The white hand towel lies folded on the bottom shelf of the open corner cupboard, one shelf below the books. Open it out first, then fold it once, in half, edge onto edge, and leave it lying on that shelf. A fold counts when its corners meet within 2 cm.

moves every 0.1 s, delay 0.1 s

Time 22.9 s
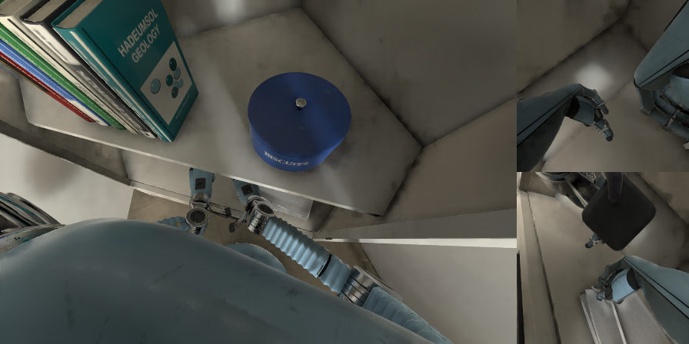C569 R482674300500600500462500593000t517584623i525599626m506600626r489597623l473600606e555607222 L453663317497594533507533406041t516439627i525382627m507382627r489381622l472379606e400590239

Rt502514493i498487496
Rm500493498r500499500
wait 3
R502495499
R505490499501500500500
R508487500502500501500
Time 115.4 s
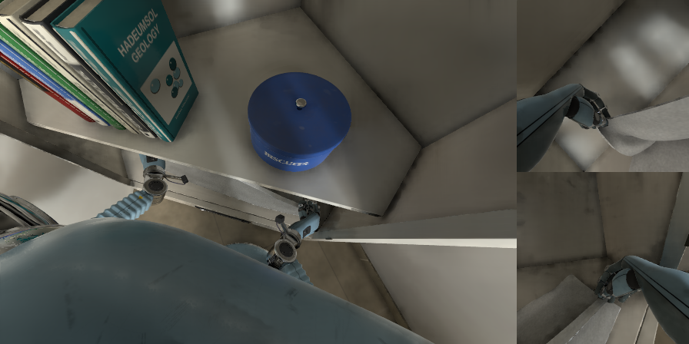C569 R542670282474569567597516520000t515588623i524593626m507601628r489592622l472596607e545603182 L403652345475585547516551415000t516412623i525401627m506399627r489401623l473399606e397587237

L509480518506503502500
L508481517506502502500
L504488511
L500495504502501500500
hold
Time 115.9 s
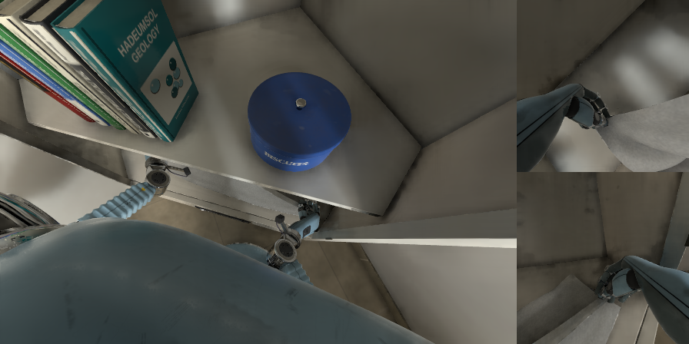C569 R542670282474569567597516520000t515588623i524593626m507601628r489592622l472596607e545604182 L407645352476581554511557419000t516412623i525401627m506399627r489401623l473399606e397587240

L499498501
hold
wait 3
L506489509501499505500
L515479517502498509500
L518475521502498510500
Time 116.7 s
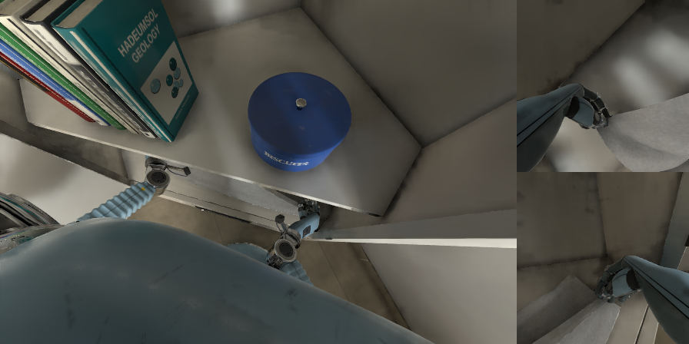C569 R542669282474569567597516520000t515588623i524593626m507601628r489592622l472596607e545604182 L409642354472579555509559420000t516412623i525401627m506399627r489401623l473399606e398588241

L517475521502498510500
L518475521503498511500
L517476519503498510500
L510485512502499506500
L502493505
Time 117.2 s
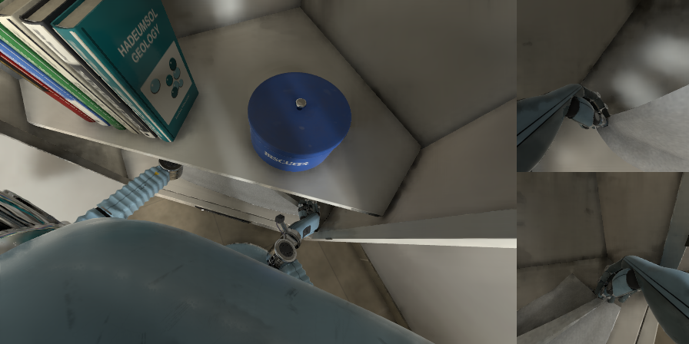C569 R542669282474569567597516520000t515589623i524593626m507601628r489592622l472596607e545604182 L418631364458571556501562422000t516412623i525401627m506399627r489401623l473399606e402592247

R502500499
hold
L499498501
hold
hold
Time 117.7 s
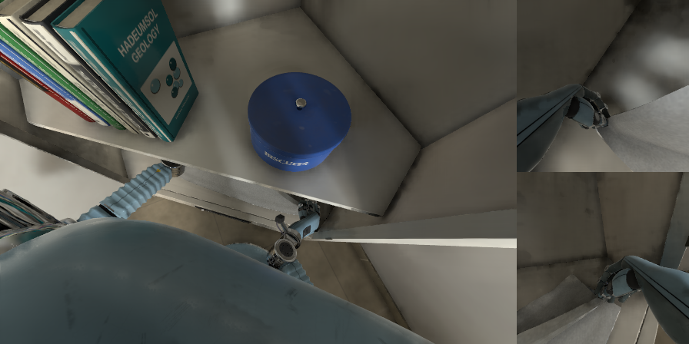C569 R542669282474569567597516520000t515589623i524593626m507601628r489592622l472596607e545604182 L419629365457570557500563422000t516412623i525401627m506399627r489401623l473399606e403593248

hold
hold
hold
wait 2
L488508487499498499500
L477517473497497497500e491491481
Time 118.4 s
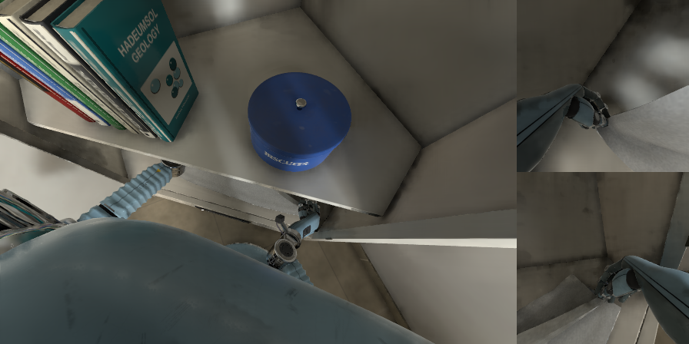C569 R542669282474569567597516520000t515589623i524593626m507601628r489592622l472596607e545603182 L417631362457571556501562422000t516412623i525401627m506399627r489401623l473399606e402592246

L474521468497497496500e489489479
L475522469498498496500
L476525470499500497500
L478527471500501497500
L481528473501501497500
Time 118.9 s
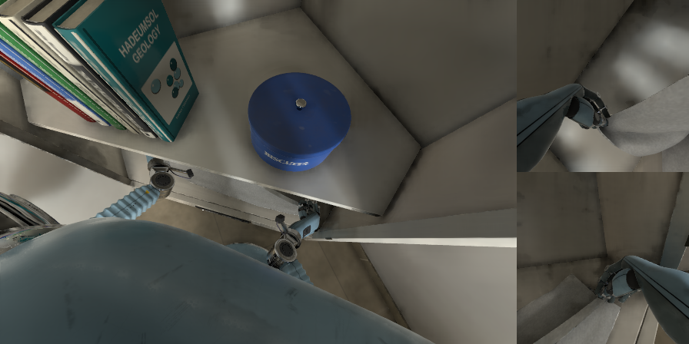C569 R542670282474569567597516520000t515589623i524593626m507601628r489592622l472596607e545604182 L405645346461576553506559419000t516412623i525401627m506399627r489401623l473399606e398588236

L483529476501501497500
L485530478500501496500
L487529481499501496500
L489528485497501496500
L491527488496501497500
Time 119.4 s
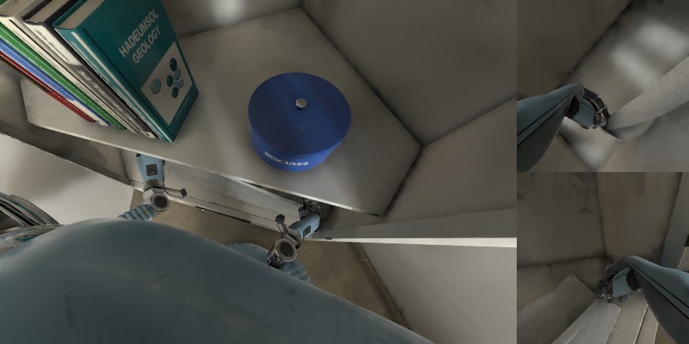C569 R542670282474569567597516520000t515589623i524593626m507601628r489592622l472596607e545604182 L398661335468579553507558419000t516412623i525401627m506399627r489401623l473399606e399588236

L494524491496501498500
L495522493495501498500
L497519496495501499500
L497516498495501500500
L498510499
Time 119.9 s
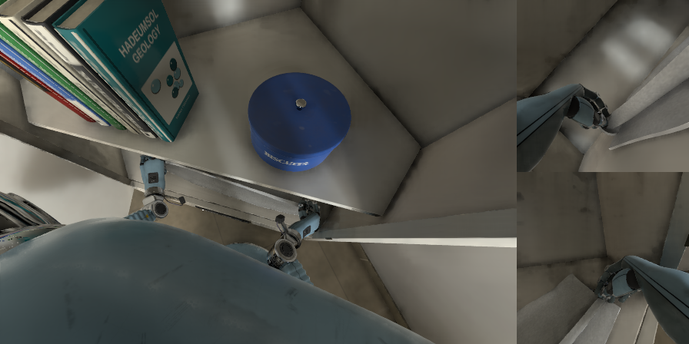C569 R542670282474569567597516520000t515589623i524593626m507601628r489592622l472596607e545604182 L396672331471583548506552415000t516412623i525401627m506399627r489401623l473399606e400590239

hold
hold
L499500500
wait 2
Rt503511495i499493497m499491497r500502501l500501500 Lt501492496i499508497m500504498r500499500l500498500
Rt502496502i500505500m500501499r499512501l500511501 Lt501503502i499499500m500496500r500492500l499492501
Rt501481504i502519501m500512499r500516501l500516501 Lt500519505i500488501m500488500r500487500l500487501
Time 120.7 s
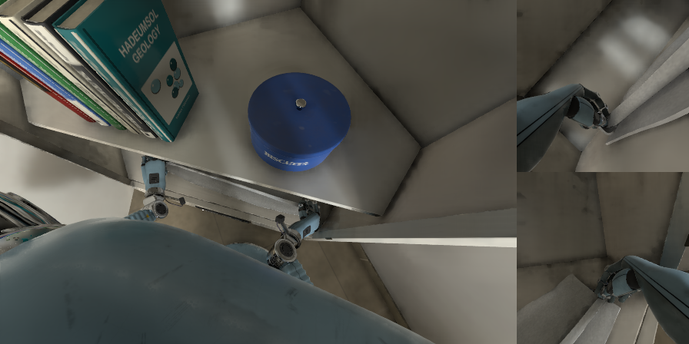C569 R542670282474569567597516520000t515588623i524594627m506601629r489596623l472598607e545604182 L396673331472584547506550414000t516412623i525400627m506398627r489399623l473396606e401591240

Rt501476504i502522501m500515499r500521500l499519499 Lt500521505i500485501m500486500r500487500l500487500
Rt500477502i500517500m500514499r500515499l501515498 Lt500518502i500485500m500489499r500489500l500489499
Rt500488500m500506500l501509499 Lt500508501i500493500m500495500l500494499
Rt500496500m500502500 Lt500507501i500499500
Lt500503499
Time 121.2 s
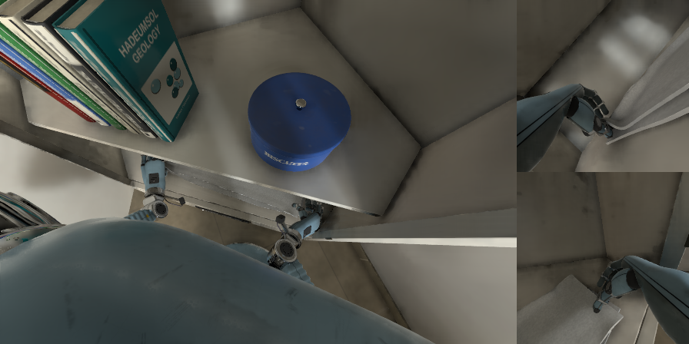C569 R542670282475570567597516520039t516561627i525617627m507617627r489617622l473620606e545603182 L396673331471584546506550414037t516437629i525383627m506384627r489383623l472381606e401591240

Lt500500498
Lt500500499m500501500
hold
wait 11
R498495499498494496500 L500499496500499499500
R497489499497488491500 L500499492
